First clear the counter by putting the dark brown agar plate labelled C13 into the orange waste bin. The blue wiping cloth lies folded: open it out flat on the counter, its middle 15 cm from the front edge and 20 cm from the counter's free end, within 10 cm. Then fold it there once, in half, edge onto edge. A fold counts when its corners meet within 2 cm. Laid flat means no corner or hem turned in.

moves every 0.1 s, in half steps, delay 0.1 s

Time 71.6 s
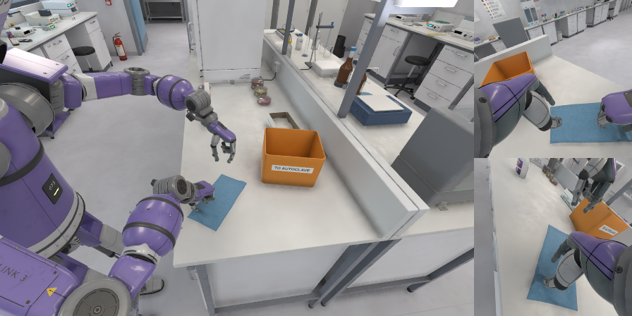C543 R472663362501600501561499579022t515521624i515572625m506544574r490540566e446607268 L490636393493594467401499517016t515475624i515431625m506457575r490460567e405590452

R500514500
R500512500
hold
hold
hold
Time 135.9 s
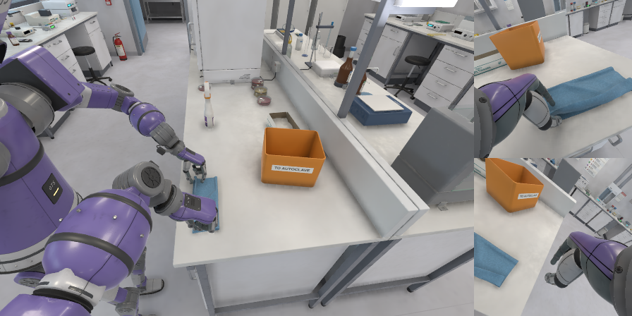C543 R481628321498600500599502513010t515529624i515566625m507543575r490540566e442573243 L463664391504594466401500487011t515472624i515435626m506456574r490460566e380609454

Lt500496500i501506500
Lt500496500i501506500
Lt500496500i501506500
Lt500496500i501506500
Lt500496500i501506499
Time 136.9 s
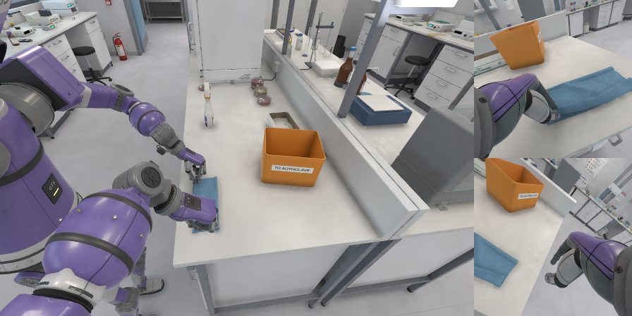C543 R481628321498600500599502513010t515529624i515566625m507543575r490540566e442573243 L463664391504594466401500487000t515462625i517447626m506456574r490460566e380608454

Lt500494498i500505498r500500499
Lt500490496i501511496m500500498r500500498
Lt502486495i503515495m500500497r500500497
L502500501499500502500i503515495r500500497
L502498501497502508500m500500497r500500497
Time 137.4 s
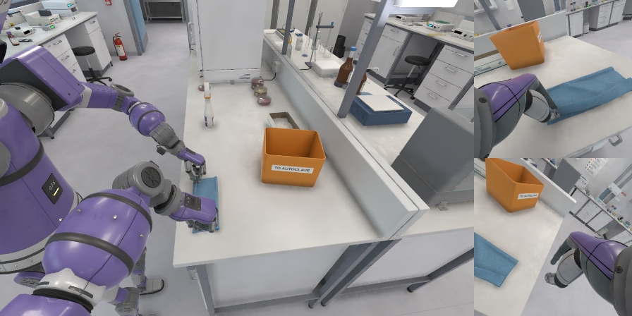C543 R481628321498600500599502513010t515529624i515566625m507543575r490540566e442573243 L463664391504594466401500487000t515462625i517447626m506456572r490460564e381608454

L500494500496506516500t501484495i501514495m500500497r500500497
L500492500496508522500m500500497r500500497
L502492501497508526500m500500497r500500497
L502492501497510526500m500500497r500500497
L503492499496510522500m500500497
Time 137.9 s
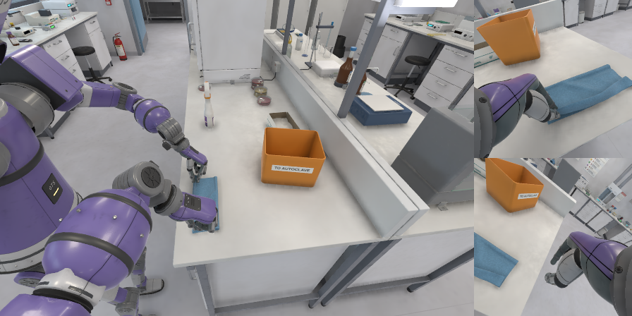C543 R481628321498600500599502513010t515529624i515566625m507543575r490540566e442573243 L463662391486592464402482493000t515462625i516448626m506456568r490460560e387606453

L501492498498508518500m500500497r500499498
L500496500500504513500m500500497
hold
L500500500499500502500m500499498r500499499
hold
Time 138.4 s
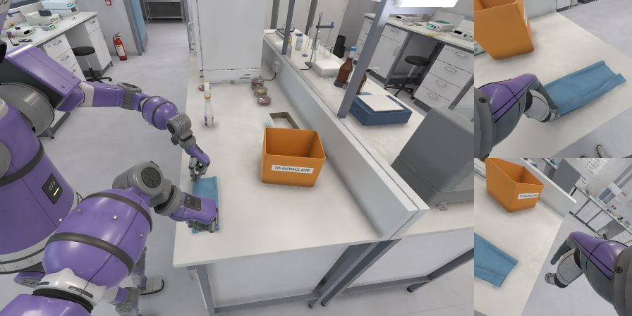C543 R481628321498600500599502513010t515529624i515566625m507543575r490540566e442573243 L463661391473589464404471498000t515462625i516448626m507456563r490458557e391606453

hold
Lr499499499
L498504499
L496512499
L498516499501500498500
L504514501
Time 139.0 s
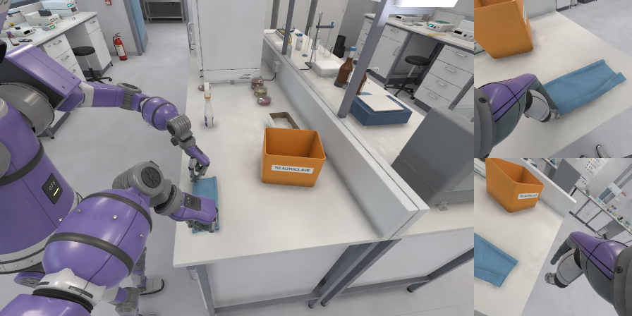C543 R481628321498600500599502513010t515529624i515566625m507543575r490540566e442573243 L462663391474589464404471498000t515462625i516448626m506455563r489457556e390606452

L508508503499498496500
L510506501500498494500
L508506501501496490500
L506506500502494488500
L504504501502496488500
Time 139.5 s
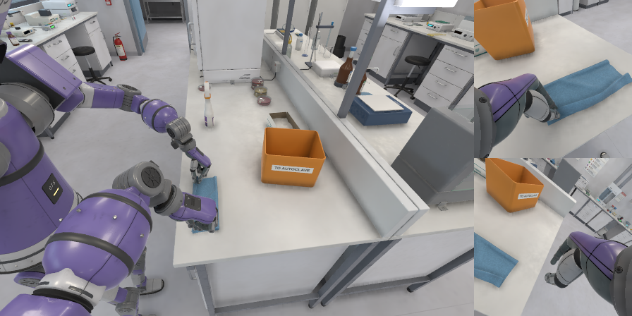C543 R481628321498600500599502513010t515529624i515566625m507543575r490540566e442573243 L465665391481591464403478495000t515462625i516448626m506455563r489457556e389608452

hold
hold
hold
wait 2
L500494500499500504500
L498490499499502508500
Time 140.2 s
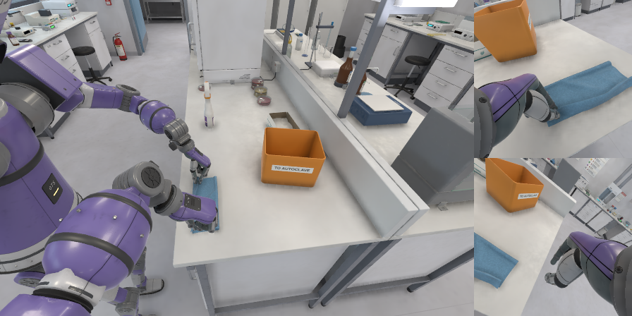C543 R481628321498600500599502513010t515529624i515566625m507543575r490540566e442573243 L465665391483592464402480494000t515462625i516448626m506455563r489457556e388608452

L494490498498504512500
L490494499498504512500
L492500499
L492506499500500500500
L494510500502498494500
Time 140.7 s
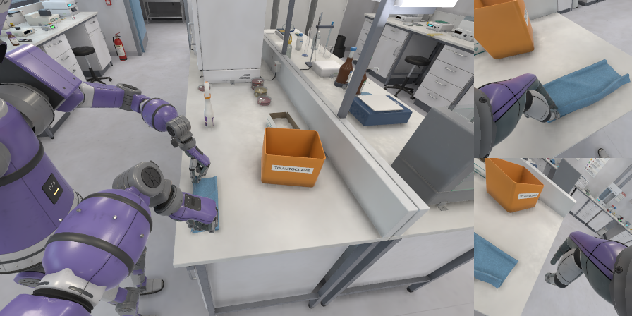C543 R481628321498600500599502513010t515529624i515566625m507543575r490540566e442573243 L463664391476590464404473497000t515462625i516448626m506455563r489457556e389607452

L498508499501498492500
L500506500500498494500
hold
L500500500
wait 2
Lt501491496i501507497m500501503r501501502
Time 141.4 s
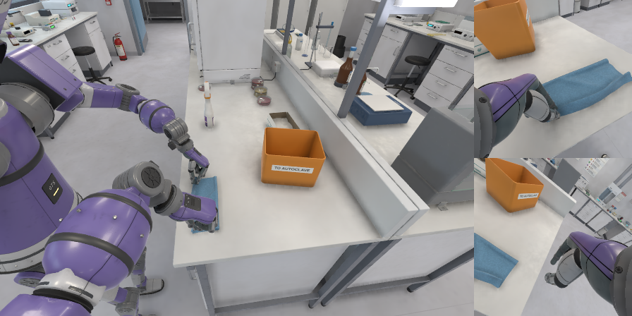C543 R481628321498600500599502513010t515529624i515566625m507543575r490540566e442573243 L463665391480591464403477495000t515462625i516448626m506455563r489457556e388607453

L500498500t500502498i499492501m500502507r501501505
Lt500510499i498487500m500501507r501504508
Lt500510499i498483500m500500506r500502507
Li499487499m500500506r500501506
Lt500504500i499494499m500500502
Li500499500m500500502
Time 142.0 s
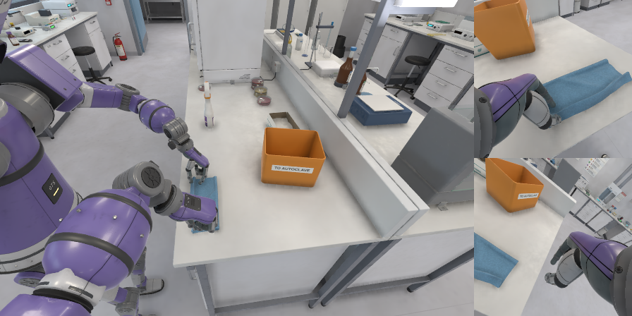C543 R481628321498600500599502513010t515529624i515566625m507543575r490540566e442573243 L463665391480591464403477495013t515473624i515433626m507456573r490460565e388607453

Lm500500501
hold
L500498500
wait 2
L500498500
hold
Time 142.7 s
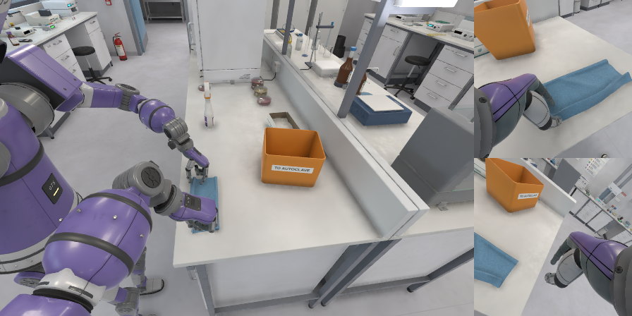C543 R481628321498600500599502513010t515529624i515566625m507543575r490540566e442573243 L463665391480591464403477495014t515473624i515433626m507457574r490460566e388607453

L500498500
L500496500
L500482500e504488506
L501468503e505480510
L503458514501502498500
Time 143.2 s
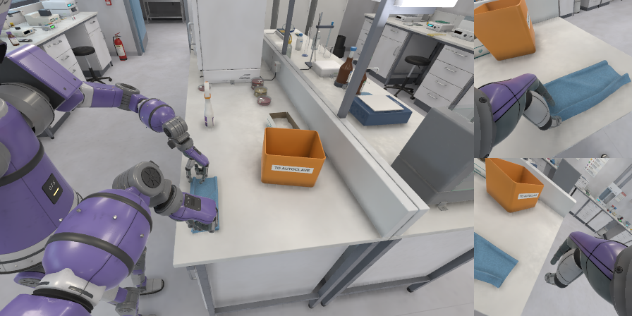C543 R481629321498600500599502513010t515529624i515566625m507543575r490540566e442574243 L463662391480591464403477495014t515473624i515433626m507457574r490460566e388605454

L507454528500504494500
L510454550500508489500
L514454569500512487500
L516456585499512485500
L517462593500512483500
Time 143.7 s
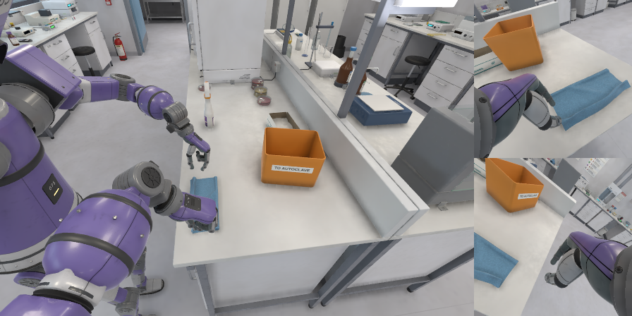C543 R481628321498600500599502513010t515529624i515566625m507543575r490540566e442574243 L465650403485593465401485502014t515473624i515433626m507457574r490460566e382595459

L518468598500512483500
L517472593501512485500
L515476576500510487500
L509484552500508489500
L504492529
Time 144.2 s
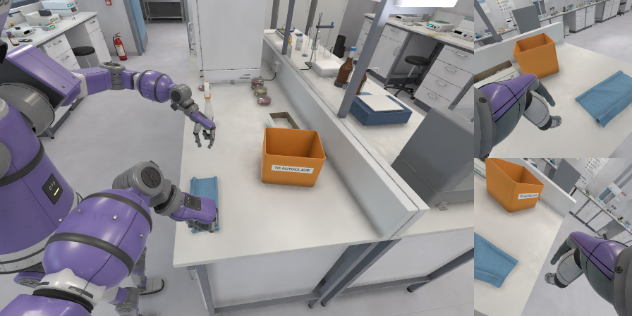C543 R481628321498600500599502513010t515529624i515566625m507543575r490540566e442574243 L470642425495594466401498511014t515473624i515433626m507457574r490460566e377588462

hold
L500500500
hold
hold
L500500500
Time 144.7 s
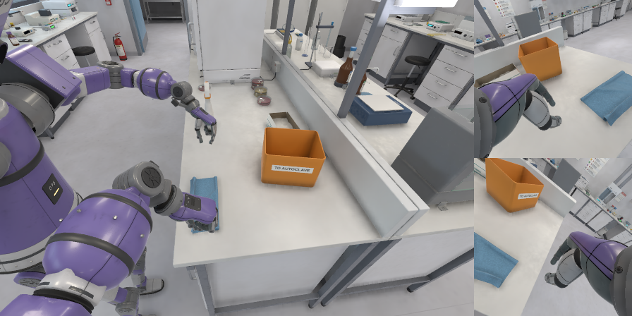C543 R481628321498600500599502513010t515529624i515566625m507543575r490540566e442574243 L470642428496594466401500513014t515473624i515433626m507457574r490460566e376588462

hold
hold
hold
hold
hold
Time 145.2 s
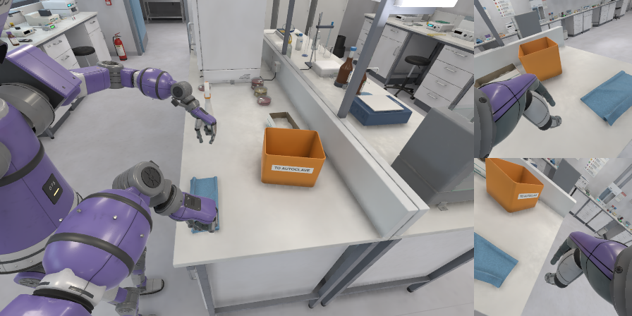C543 R481628321498600500599502513010t515529624i515566625m507543575r490540566e442574243 L471642428496594466401500513014t515473624i515433626m507457574r490460566e376588462

done
